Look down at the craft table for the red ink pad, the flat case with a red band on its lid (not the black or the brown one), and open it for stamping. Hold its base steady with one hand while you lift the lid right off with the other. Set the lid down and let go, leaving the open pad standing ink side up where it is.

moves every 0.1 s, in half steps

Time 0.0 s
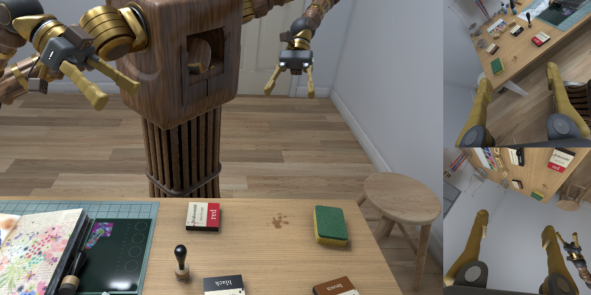C535 R461566370578555469520525595100e364587408 L549593435476554419408514537100e590537546

R496500503 L496500503500500500489
R498500500496496501500 L486504493
R502502498489492504500 L475506476502496502500
R509508492479486506500 L456512454504492501500
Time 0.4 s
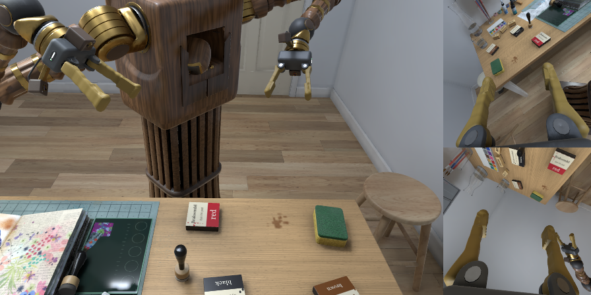C535 R462566370578555469517528594100e364587408 L547594433477555420408514536089e590538544

R514516489469480510500 L440516434505488503500
R520526486462474514500 L424522417505486505500
R523538481454470517500 L413528403505484505500
R528552478451468518500 L406536394505482505500
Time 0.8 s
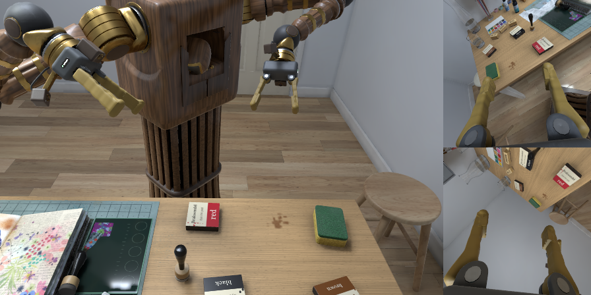C535 R466571367578554469501549587100e364587408 L536598419482557420405511529089e592543522

R530568478447466519500 L402542389505480505500
R531586480447466519500 L400548389505480505500
R534604485447466519500 L403554393505480507500
R534620495449468518500 L406562394507482507500
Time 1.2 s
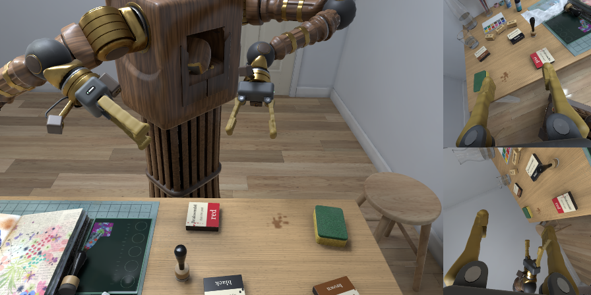C535 R472585363578553467480571567100e363588410 L521606401488560421402506519089e585551493

R534630506453468518500 L408570398507482505500
R531634520454470517500 L411576399505482505500
R529636533458472516500 L413582403505482505500
R525628546460474514500e514506477 L419582410505484505500
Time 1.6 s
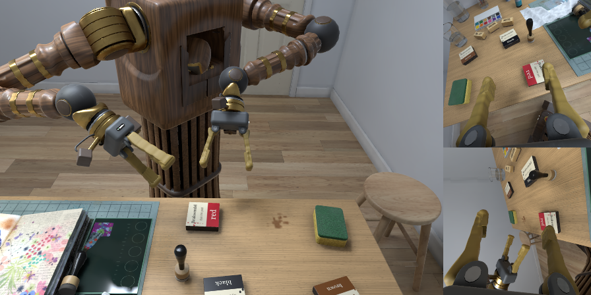C535 R477604365578552466465582546100e362587413 L508616386493562422401503511089e569562472

R521616555464476513500e518520480 L429580420505486503500
R515594556469480510500e521530484 L440570434502488502500
R512572553475482509500e523532483 L453560448502490502500
R508548539483488507500e522526479 L469544465
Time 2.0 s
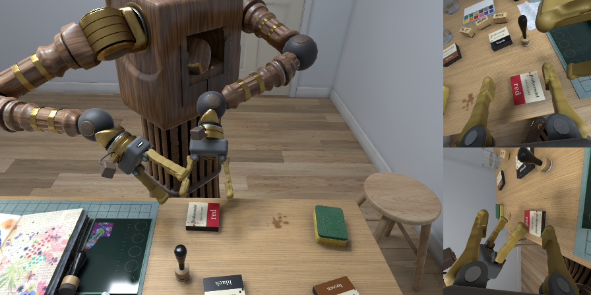C535 R481622374579551466454586523100e363591415 L497629373498564423400500503089e554571462

hold
L495510493
R497502505 L498504500
hold
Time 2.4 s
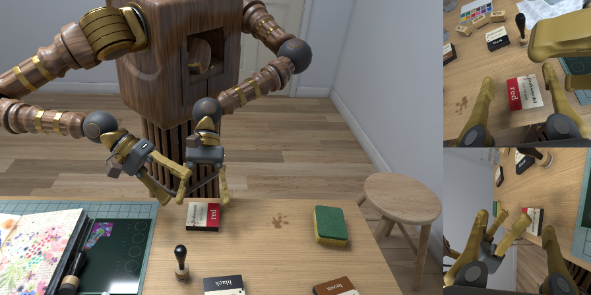C535 R482625375579552466452586520100e363593416 L496632371499564423400500502089e550574460

hold
hold
hold
R493498504 L499498504
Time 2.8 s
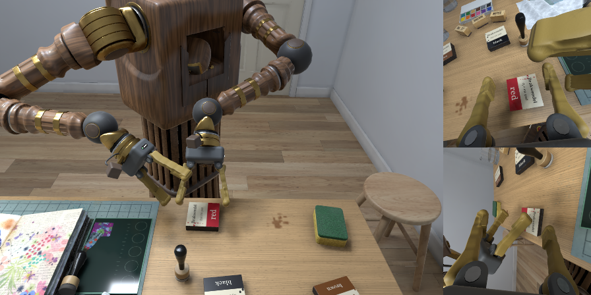C535 R482625375579552466452586520100e363593416 L496632372499564423400500502089e550574460

hold
hold
hold
R496500503 L498502502
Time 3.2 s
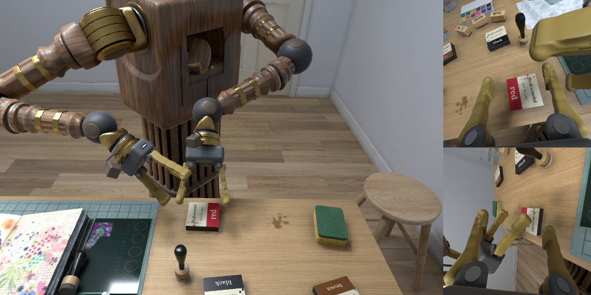C535 R481625375579552466452586520100e363592416 L496632372499564423400500502089e551574460

R506508501 L497512496
R520520496 L496524489
R529530492 L497536484
R533536491500498498500 L497542486
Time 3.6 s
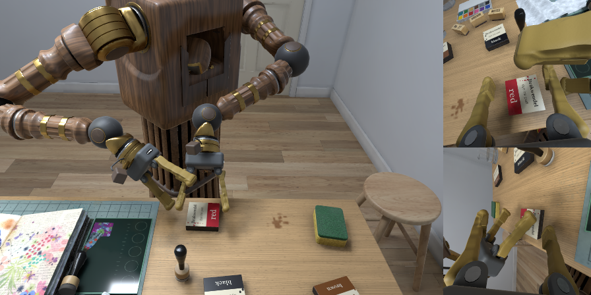C535 R485628374579552466453586520100e365595414 L496636369499564423400500502089e549576460

R529536494 L498542490
R526534497 L497540495500500502500
R520530498 L497536496
R514524499 L498530500
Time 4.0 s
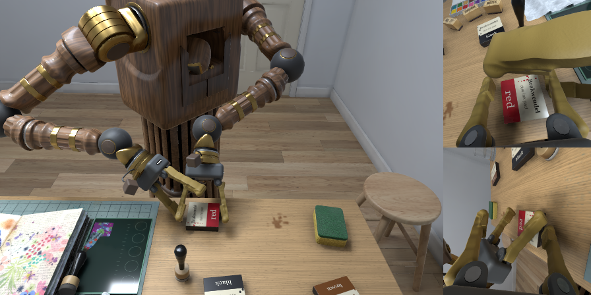C535 R490634373579551466453586520100e370601411 L496642368498564423400500502089e546580460

R509520502e533530481 L498524500
R505516503e529526484 L498518502
Re525520483 L498512502
hold
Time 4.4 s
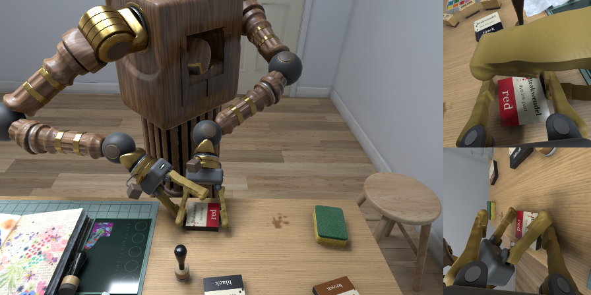C535 R491636373579551467453586520100e372603411 L496645368498564423400499502089e545582460

R498502502
hold
hold
L499500504502500500471
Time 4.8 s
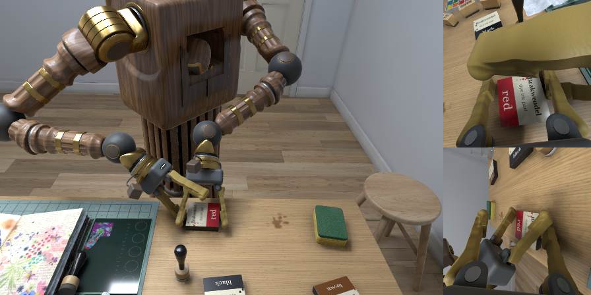C535 R491636373579552467452586520100e372603411 L496645368498564423400499502089e545583460

hold
hold
L498498502
hold
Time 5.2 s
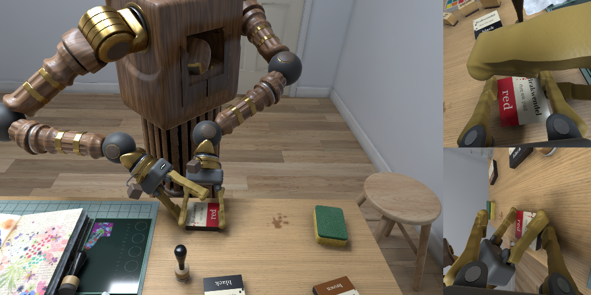C535 R491636373579552467452586520100e372603411 L496645368498565424400499502075e545582460

hold
R498504502 L498496502494500499500
R498510502 L497490505484500499500
R498514502 L491488506482500500500
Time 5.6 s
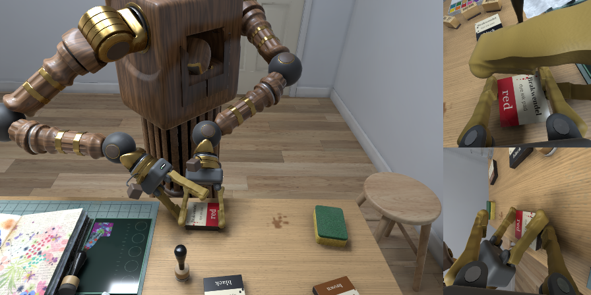C535 R491636373579552467452586519099e372603411 L495645368498561421400500502075e546583460

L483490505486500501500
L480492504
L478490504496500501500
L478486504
